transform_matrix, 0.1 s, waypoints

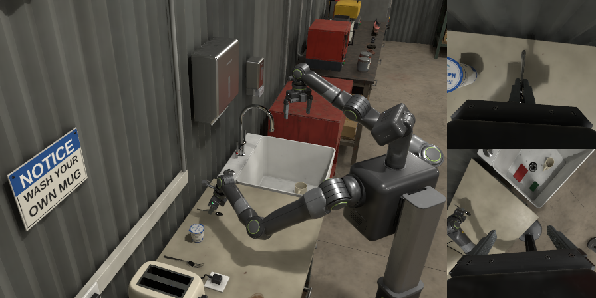R 597 88 493, 0 0 -100, 0 -100 0, 110. L 597 538 61, 26 27 -93, 71 -70 0, 5. Camera -888 1104 1386, 78 -34 -52, -40 -92 -1
right matrix: 1.000 0.000 -0.004 0.597 0.000 -1.000 -0.003 0.088 -0.004 0.003 -1.000 0.493; gripper: 0.110
left matrix: 0.648 0.714 0.264 0.597 0.662 -0.700 0.268 0.538 0.376 0.001 -0.927 0.061; gripper: 0.005

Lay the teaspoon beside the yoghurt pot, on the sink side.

right matrix: 1.000 0.000 -0.002 0.597 0.000 -1.000 -0.002 0.087 -0.002 0.002 -1.000 0.492
left matrix: 0.647 0.715 0.263 0.600 0.663 -0.699 0.267 0.540 0.375 0.002 -0.927 0.042
